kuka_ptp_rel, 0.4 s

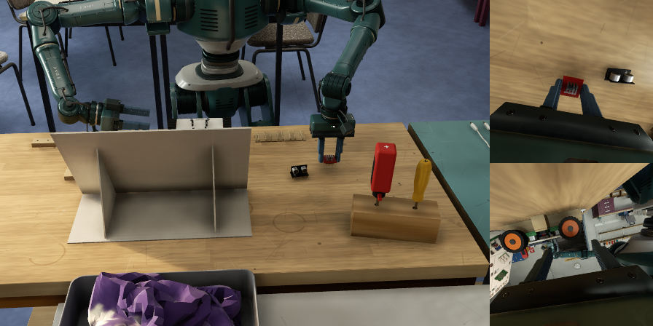R joints 41 90 -80 102 -7 66 -127, 316 -292 85, 9 97 -21, -100 9 0, 74. L joints 95 26 -116 71 -78 69 31, 560 175 37, 0 0 -100, -18 -98 0, 35. Torso joints 404. Base. Camera 1770 -355 844, -82 20 -54, 24 97 0

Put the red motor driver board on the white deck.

L: PTP_REL {A1 5.17, A2 -0.29, A3 0.37, A4 5.09, A5 1.98, A6 2.70, A7 -1.93}
L: GRIP(0.0)
